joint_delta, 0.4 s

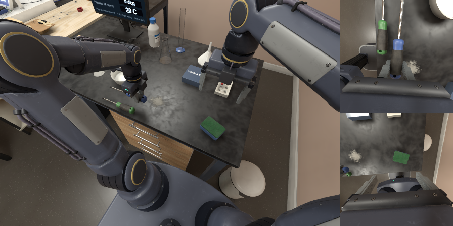R joints -41 27 8 76 -17 93 50, 376 30 253, 0 0 -100, 0 -100 0, 110. L joints 13 5 -4 111 -22 59 84, 357 355 73, 0 0 -100, 100 0 0, 32. Torso joints 528. Camera 35 33 593, 49 25 -83, 45 -89 0

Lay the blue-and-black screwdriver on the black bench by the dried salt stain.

R500500500501500500500500 L494499509505498502456468
